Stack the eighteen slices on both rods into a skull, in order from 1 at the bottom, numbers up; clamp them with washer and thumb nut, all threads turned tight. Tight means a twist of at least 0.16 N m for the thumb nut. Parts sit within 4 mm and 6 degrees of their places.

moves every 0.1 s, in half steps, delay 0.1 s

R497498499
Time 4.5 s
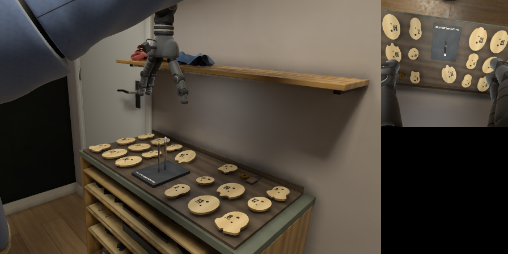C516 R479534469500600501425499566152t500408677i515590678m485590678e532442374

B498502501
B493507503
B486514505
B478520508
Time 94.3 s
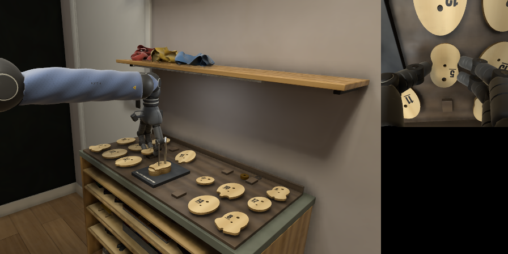C516 R463599503500600500438500579045t500466676i515533678m485534678e391522396

R455480453500496500500
R471458454498496501500
R492432464498496501500
R510412471498496501500
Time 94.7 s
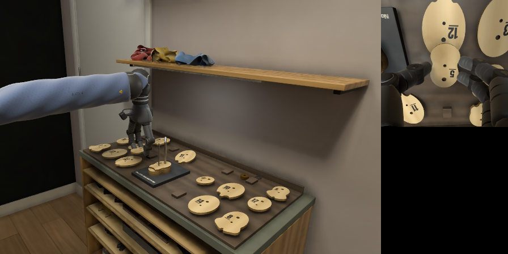C516 R456594493500600501437499577045t500466676i515533677m485534678e381533389

R517406470496494502500
R525408464
R534420455497496499500
R544442444497494499500
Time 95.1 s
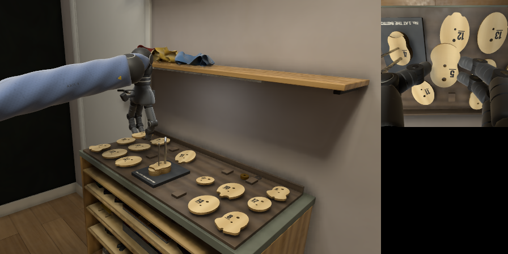C516 R460576487500600501434499575045t500466676i515533677m485534678e378533391

R549464435498494501500
R549482435498496501500
R546492438497496499500
R538498449
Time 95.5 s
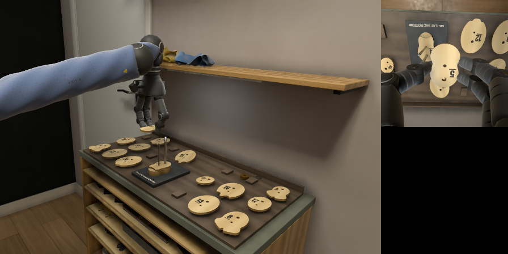C516 R469568475500600501432499573045t500466676i515533677m485534678e380533390

R528502460499498498500
R514506478500498500500
R506508488
R498506496
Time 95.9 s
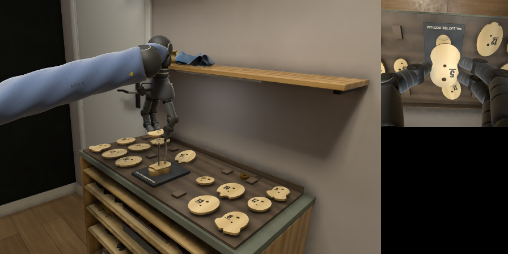C516 R477568465500600501430499571045t500466676i515533677m485534678e382534387

hold
R497496499
hold
hold
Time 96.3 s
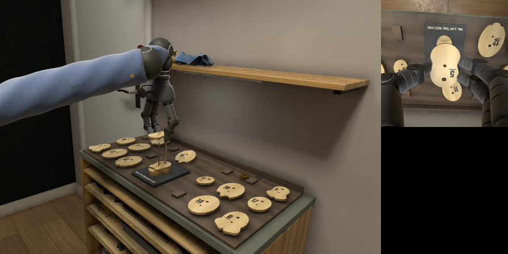C516 R477570465500600500430500571045t500466676i515533677m485534678e382534387

hold
R497498499
R497502499
R497504499
R497506499
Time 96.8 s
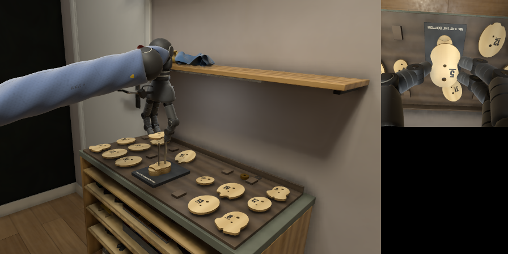C516 R477570465500600500430500571045t500466676i515533677m485534678e382534386

R497506499
R497506499
R497502499
hold
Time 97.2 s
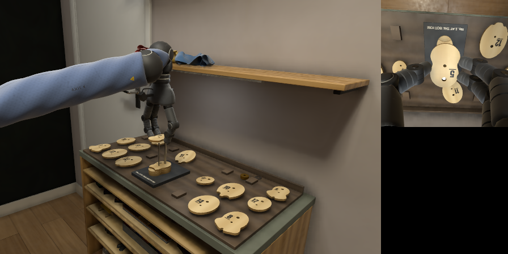C516 R477573465500600500430500571045t500466676i515533677m485534678e383535386

hold
R497504499
R497514499
R497518499
R497520499
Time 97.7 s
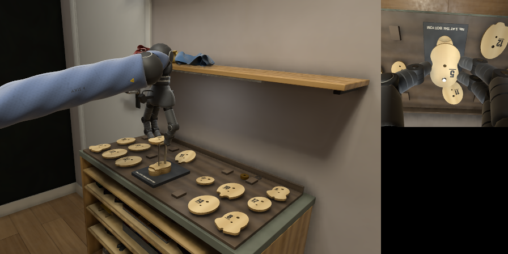C516 R477574465500600500430500571045t500466676i515533677m485534678e383535385

R496530500
R496542500
R497550499
R497554499
